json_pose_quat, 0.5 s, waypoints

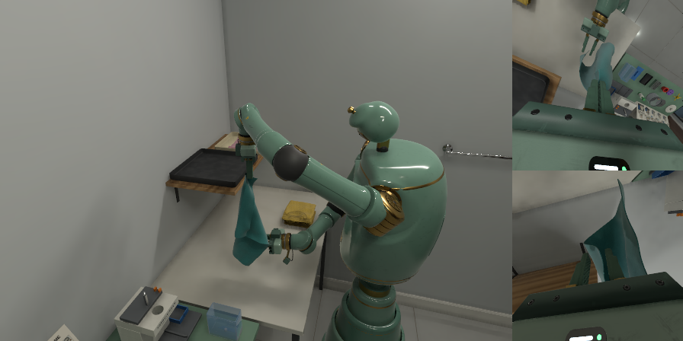R 493 70 184, 99 5 -10, -5 100 0, 28. L 480 122 512, 0 0 -100, -26 97 0, 2. Base. Camera 142 1072 1010, 28 -86 -43, -95 -30 -3
{"right": {"position": [0.493, 0.070, 0.184], "rotation": [0.672, -0.020, 0.740, 0.016], "gripper": 0.028}, "left": {"position": [0.480, 0.122, 0.512], "rotation": [0.002, -0.132, 0.991, -0.001], "gripper": 0.002}, "base": [0.000, 0.000, 0.000]}

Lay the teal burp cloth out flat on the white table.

{"right": {"position": [0.493, 0.070, 0.183], "rotation": [0.674, -0.020, 0.738, 0.016], "gripper": 0.017}, "left": {"position": [0.479, 0.122, 0.512], "gripper": 0.003}, "base": [0.000, 0.000, 0.001]}
